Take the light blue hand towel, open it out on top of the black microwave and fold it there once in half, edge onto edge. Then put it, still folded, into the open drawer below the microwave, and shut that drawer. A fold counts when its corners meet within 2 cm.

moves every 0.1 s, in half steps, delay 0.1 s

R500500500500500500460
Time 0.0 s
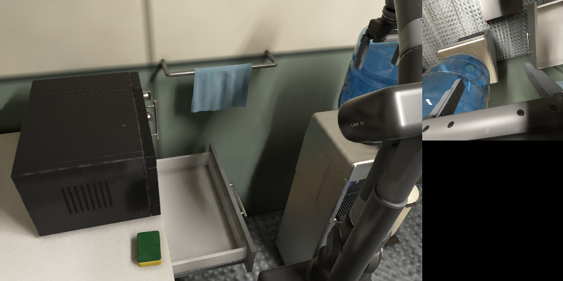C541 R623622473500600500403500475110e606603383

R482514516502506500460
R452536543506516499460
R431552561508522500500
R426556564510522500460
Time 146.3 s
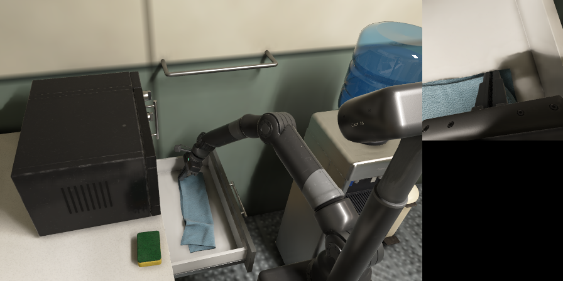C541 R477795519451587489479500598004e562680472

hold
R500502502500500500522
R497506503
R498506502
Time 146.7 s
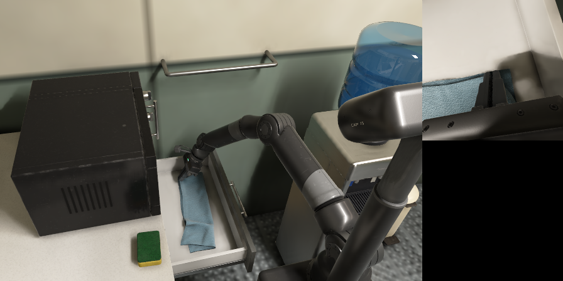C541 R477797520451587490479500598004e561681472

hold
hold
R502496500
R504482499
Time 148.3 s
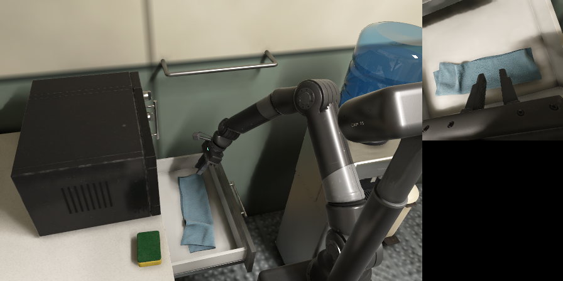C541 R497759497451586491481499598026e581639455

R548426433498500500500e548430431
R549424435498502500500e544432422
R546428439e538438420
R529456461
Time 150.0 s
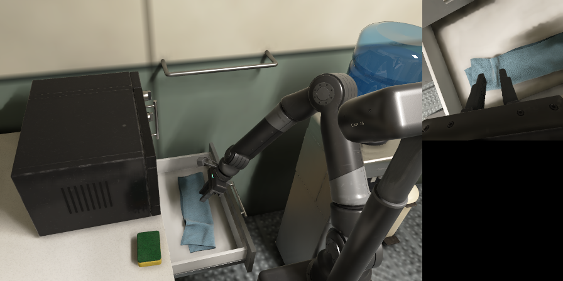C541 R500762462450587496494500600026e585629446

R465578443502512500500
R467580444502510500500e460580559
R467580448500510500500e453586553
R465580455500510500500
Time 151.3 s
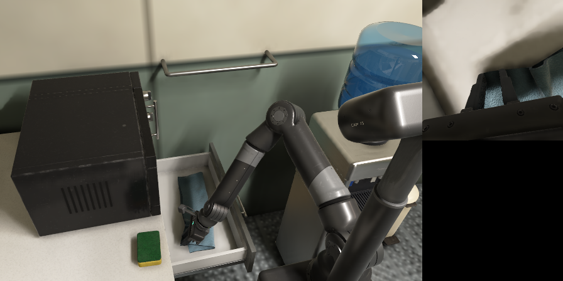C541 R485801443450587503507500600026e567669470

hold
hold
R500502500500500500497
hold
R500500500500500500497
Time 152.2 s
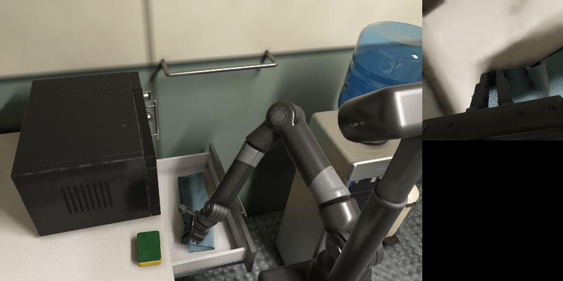C541 R485801443450587503507500600015e567669470

hold
R500502500500500500497
hold
R500500500500500500497
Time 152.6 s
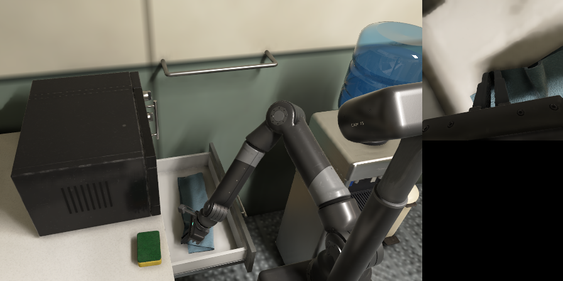C541 R485801443450587503507500600009e567669470

hold
hold
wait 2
R505480497500494500500
R511460494500490500500
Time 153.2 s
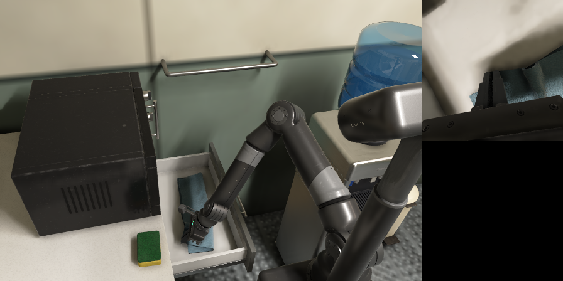C541 R485801443450587504507500600004e567669470

R516452491500486500500
R521458488500482500500
R524470483500478500500
R526484477498474500500
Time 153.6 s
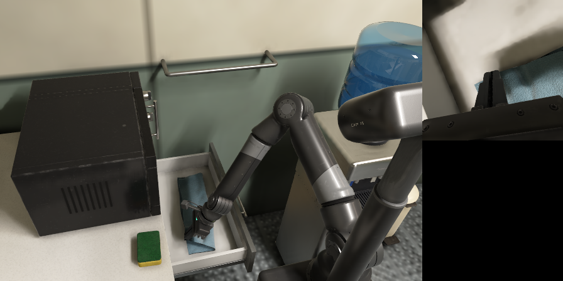C541 R489791441450587498494499600004e570659466

R522508476498476500500
R515526481500482500500
R507522489500490500500
R503508497
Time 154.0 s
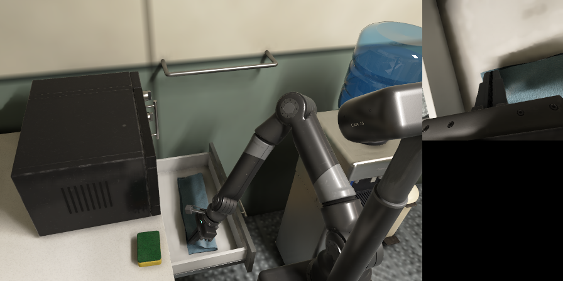C541 R493794436451587490479500598004e573659467

hold
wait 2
R498500500500500500522
hold
hold
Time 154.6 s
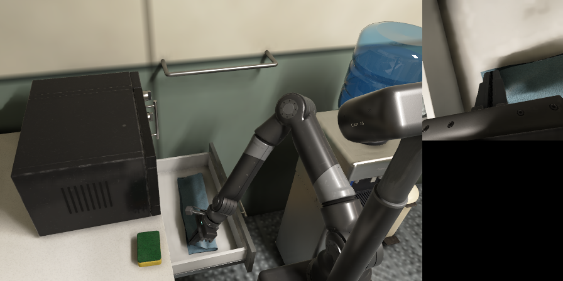C541 R493794436451587489479500598004e572660468

hold
hold
hold
hold
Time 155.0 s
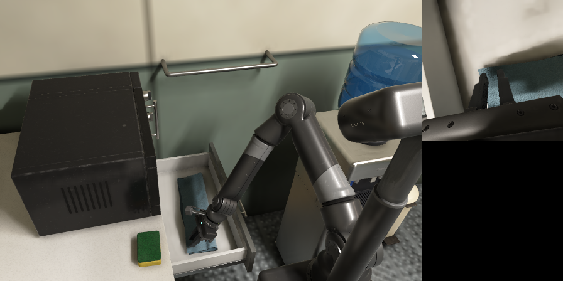C541 R493794436451587489479500598019e572660468

hold
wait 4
R502496500
R505480503
R508460508
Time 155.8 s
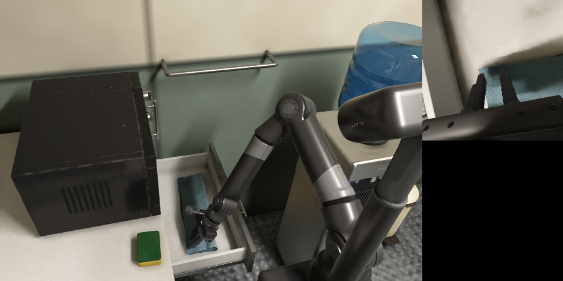C541 R493794436451587489479500598026e573660468

R511446515
R513440523
R515438544
R516438567500502500500
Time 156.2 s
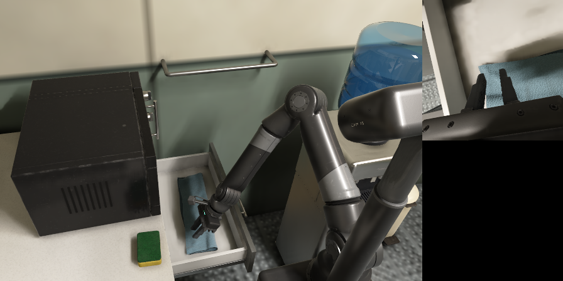C541 R495782440451587490479500598026e577648462

R515438579
R514438583500502500500
R514438583
R514438583
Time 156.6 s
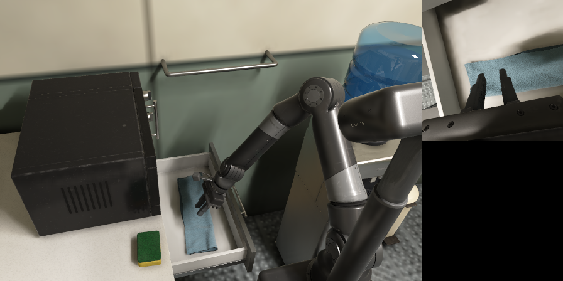C541 R499768457451586490480500598026e583636453

R514440583500502500500
R514440583
R514438583500502500500e514482483
R514438583e515488489
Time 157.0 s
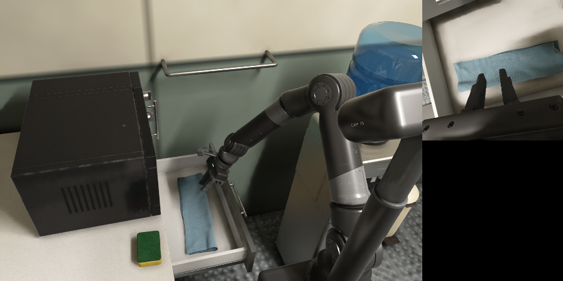C541 R502755475451586491481500598026e586629446

R515440581500502500500e510492492
R514444577e507494495
R508464547e504498499
R504488517
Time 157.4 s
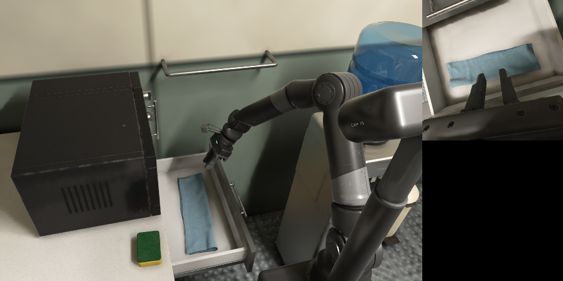C541 R505744490451586491482500598026e589626444

hold
hold
R479534520
R458568542
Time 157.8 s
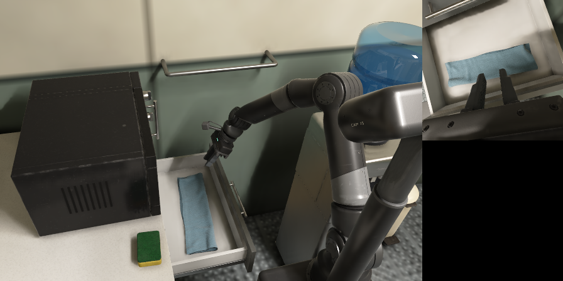C541 R505743493451586491482500598026e589626444

R450586550500498500500
R453584553
R453584553500498500500
R452584551
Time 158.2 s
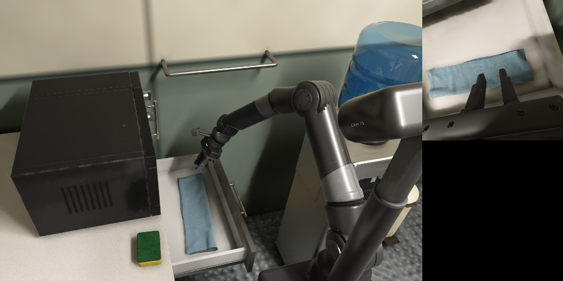C541 R494761504451587490481500598026e580641457

R450584550
R451584553502498500500
R452584549
R454584541
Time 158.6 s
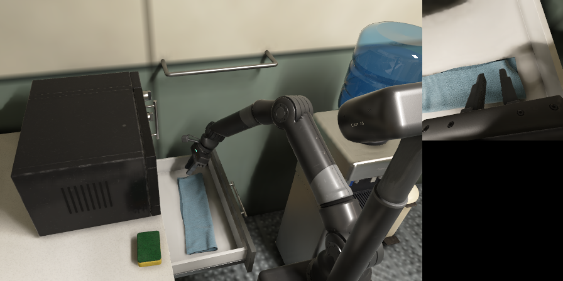C541 R484779515451587489479501598026e570661467

R461586526502500500500e466592523
R467582509e474580517
R478562499
R486536497
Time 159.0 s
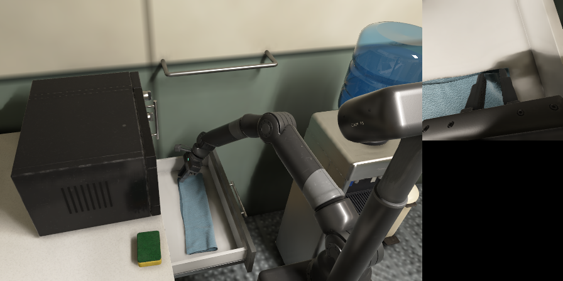C541 R476797519451587489479501598026e562680472

R496514501
hold
hold
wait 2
R500500500500500500497
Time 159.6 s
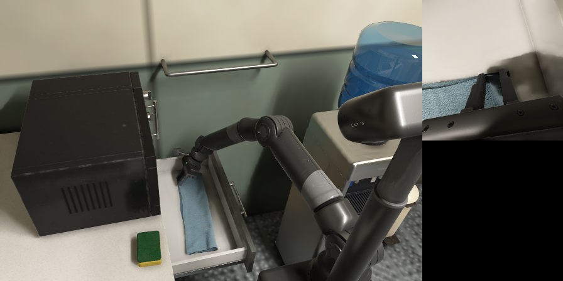C541 R475800519451587490479500598026e560684472

hold
hold
R500500500500500500497
hold
R500500500500500500497
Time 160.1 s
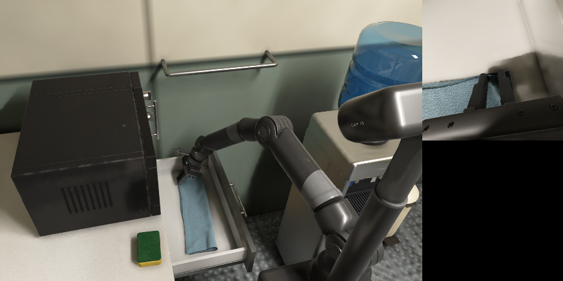C541 R475800519451587490479500598021e560684472

hold
R500498500500500500497
hold
R500500500500500500497
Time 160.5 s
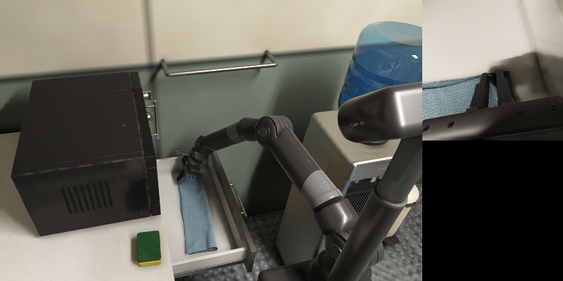C541 R475800519451587489479500598015e560684472

hold
R500500500500500500497
hold
R500498500500500500497
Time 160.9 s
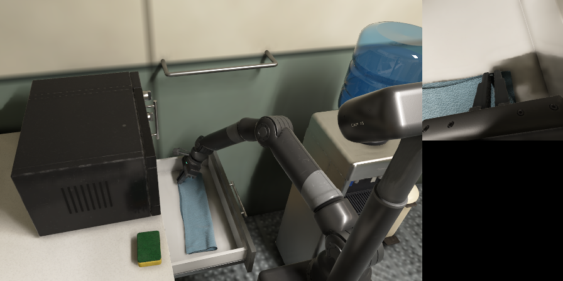C541 R475800519451587489479500598008e560684472

hold
hold
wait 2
R499484504
R499468506500500500525
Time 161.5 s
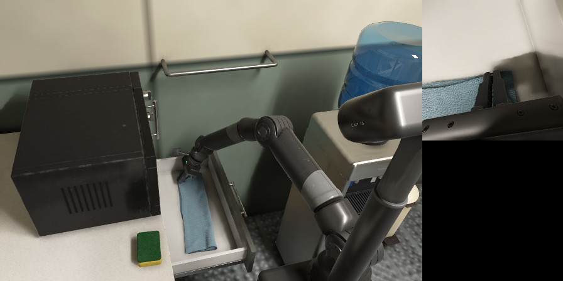C541 R475800519451587489479500598005e560684472

R500462508
R501470506
R499482504
hold
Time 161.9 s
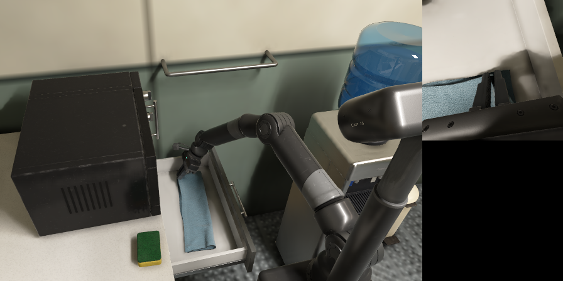C541 R475793520451587489479500598013e561680471

hold
hold
R502496500
R504488501
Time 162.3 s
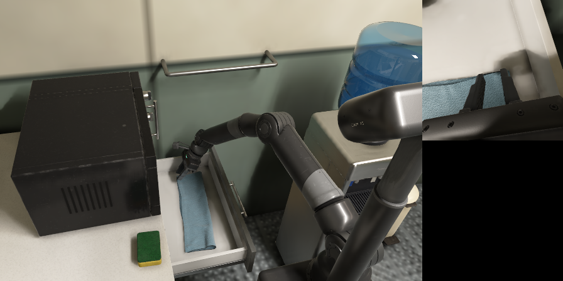C541 R475792520451587489479500598030e560680471

R508466502
R514446501
R526434492
R538432478
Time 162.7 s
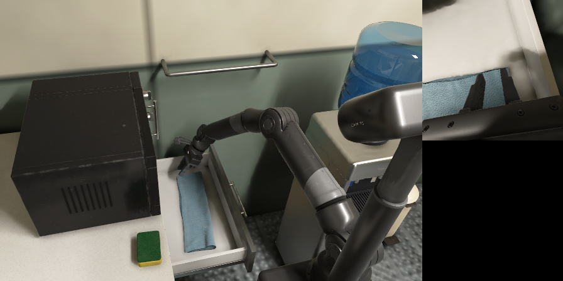C541 R477784521451587490479500598030e562674470

R547430461500500502500
R556430449
R562430444
R560430444498500502500
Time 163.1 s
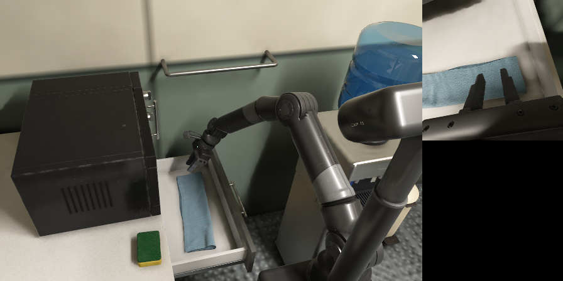C541 R488769512450586490479499598030e572656465

R562432444e564424463
R560432444
R560430444500498502500
R560430444
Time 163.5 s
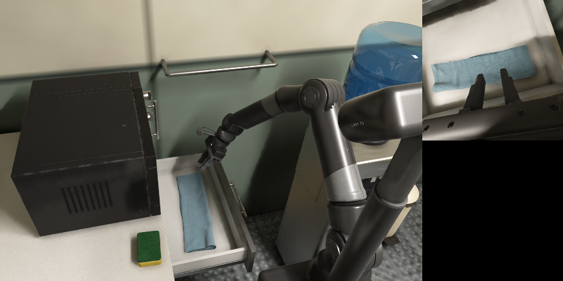C541 R501754500449586490479499598030e585639456

R561430446498500502500
R554434449
R536460467
hold
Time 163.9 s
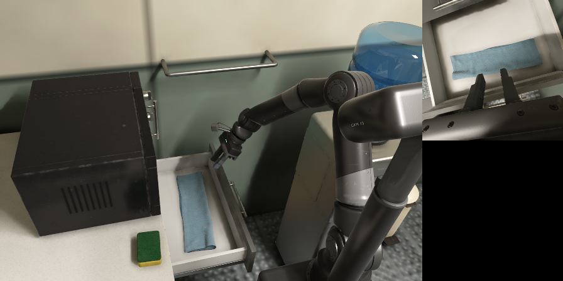C541 R513740489448585490480499598030e596624443

R500500498
hold
hold
hold
R536526502500498500490
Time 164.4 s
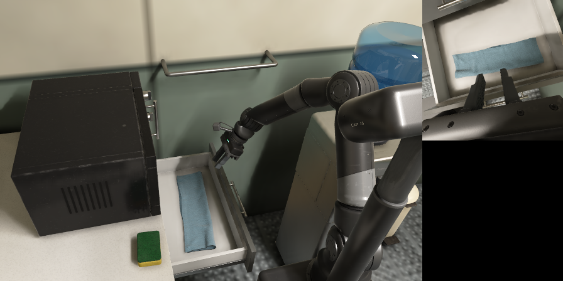C541 R514740488448585489479500598030e597623441

R571552503500500498480
R587564505501500496500
R583564504501500496472
R577568503
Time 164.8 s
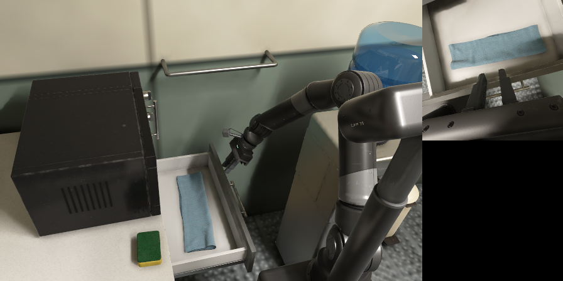C541 R526749489450586489479500598019e602625444

R565574502e543538544
R541584501500500502500e542556559
R520594500499500506500
R506600499498500508500
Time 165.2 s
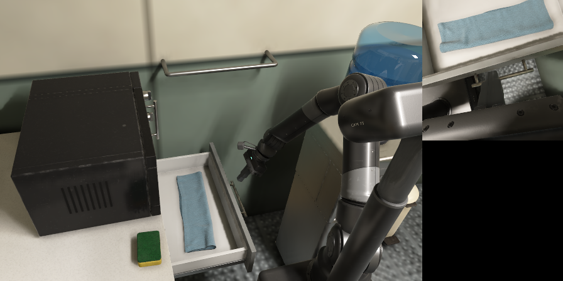C541 R539765489450586489479500598000e611634454

R500596500498500508500
R498560500
R500520500
hold
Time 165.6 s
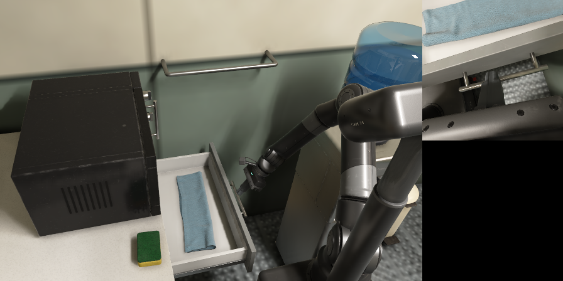C541 R540784489445583488479500598000e618650467

hold
hold
hold
R477502493
R454504488
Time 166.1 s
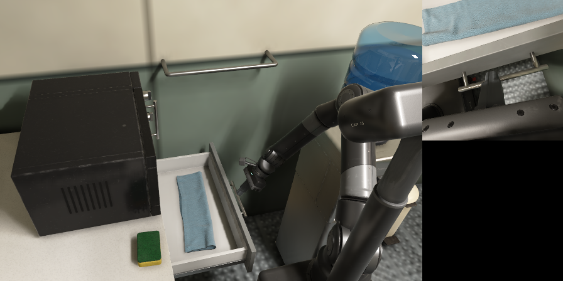C541 R540784489445583488479500598000e618650467

R438506484500500502500
R432504483499500504500
R415504479498498510500
R407504477497498516500
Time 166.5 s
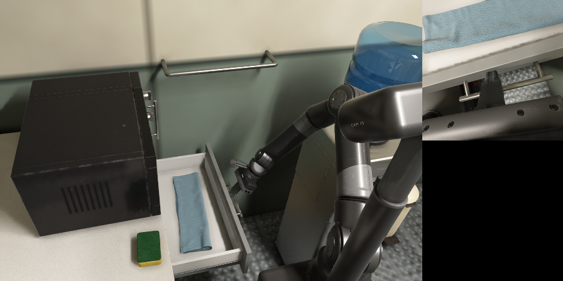C541 R528785486444582488479500598000e611652469

R403502474496500518500
R403500474496500518500
R403500474496498518500
R403500476496498518500
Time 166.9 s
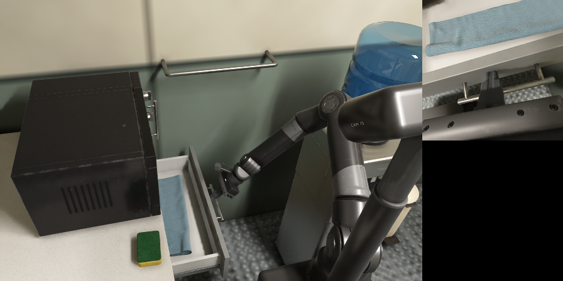C541 R511785482436576486478500598000e608663475

R403500476496498518500
R403498474496500518500
R403498474496500518500
R403498474496498518500
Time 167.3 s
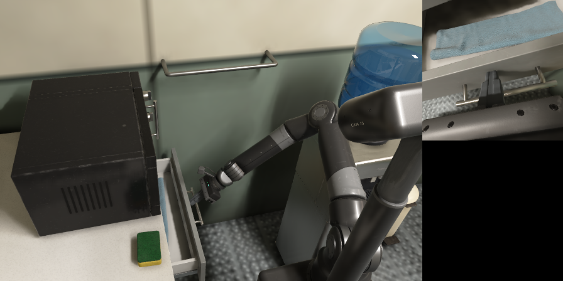C541 R487785476426565482477500597000e604678481

R405498477496498518500
R407498477497498516500
R416498479497500514500
R429498480497500512500
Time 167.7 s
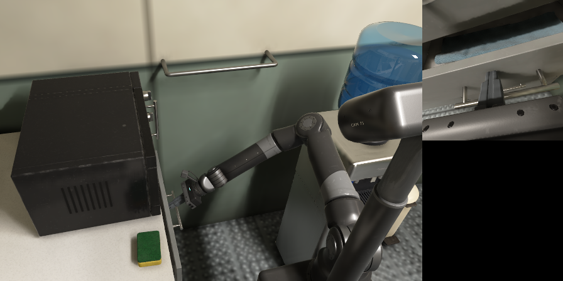C541 R467785471419555479475500597000e596693484

R444500485498500508500
R456500488
R465500490
R473500492
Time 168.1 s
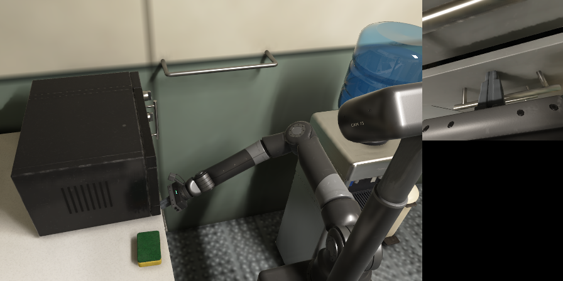C541 R454785468416550479475500597000e588701484

R484500497
hold
R500500500
hold
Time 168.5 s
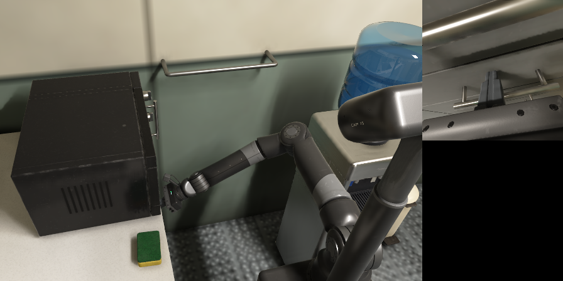C541 R450785467416550479476500597000e585702483

R506498501
R533488507
R560476515
R571466520
R570460518500500500510
